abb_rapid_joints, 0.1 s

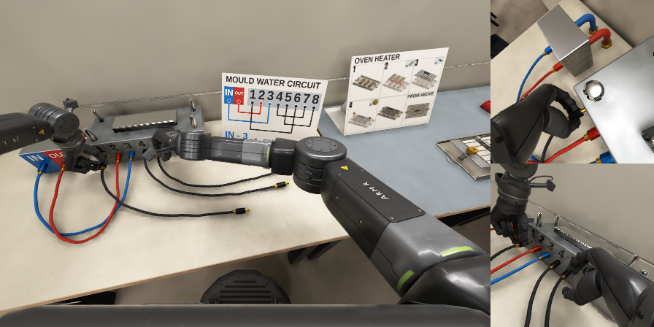R joints 70 -9 -93 64 -152 32 -106, 501 288 88, 9 46 -88, 80 49 34, 34, tips 14 23 125, 24 71 125, 6 72 125, -10 40 66, -21 39 60. L joints 97 64 -121 79 -97 68 -58, 478 500 54, 18 -38 -91, 18 -90 41, 12, tips 16 -34 124, 23 -61 125, 7 -61 125, -10 -42 56, -22 -42 51. Torso joints 364. Base. Head 0 52. Camera 69 4 588, 61 0 -79, 0 -100 0
T_ROB_R: MoveAbsJ [69.6,-9.3,-92.6,63.6,-152.1,31.6,-106.5], vmax, fine, tool0;
T_ROB_R: g_MoveTo 33.6;
T_ROB_R: Set_thumb [14.4,22.7,124.8];
T_ROB_R: Set_index [23.8,71.2,125.3];
T_ROB_R: Set_middle [6.3,71.6,125.4];
T_ROB_R: Set_ring [-9.9,39.9,65.7];
T_ROB_R: Set_little [-21.3,39.1,59.7];
T_ROB_L: MoveAbsJ [97.0,64.2,-121.0,78.6,-97.0,67.8,-58.0], vmax, fine, tool0;
T_ROB_L: g_MoveTo 12.3;
T_ROB_L: Set_thumb [15.9,-33.8,123.7];
T_ROB_L: Set_index [22.9,-61.1,125.1];
T_ROB_L: Set_middle [6.9,-61.1,124.6];
T_ROB_L: Set_ring [-10.5,-42.5,56.1];
T_ROB_L: Set_little [-22.0,-42.0,50.9];
Set_torso [363.6];
Set_base [0.0,0.0,0.0];
Set_head [0.0,52.1];

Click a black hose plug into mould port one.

T_ROB_R: Set_thumb [14.5,22.5,124.8];
T_ROB_R: Set_index [24.2,71.6,125.6];
T_ROB_R: Set_middle [6.3,71.3,126.0];
T_ROB_R: Set_little [-21.1,39.5,59.5];
T_ROB_L: MoveAbsJ [96.5,63.1,-120.6,76.4,-96.1,67.6,-59.4], vmax, fine, tool0;
T_ROB_L: g_MoveTo 0.5;
T_ROB_L: Set_thumb [18.6,-62.8,110.6];
T_ROB_L: Set_index [20.9,-45.8,119.1];
T_ROB_L: Set_middle [5.7,-47.2,117.7];
T_ROB_L: Set_ring [-10.7,-42.7,55.8];
T_ROB_L: Set_little [-21.4,-41.2,51.1];
Set_base [-0.1,0.0,0.0];
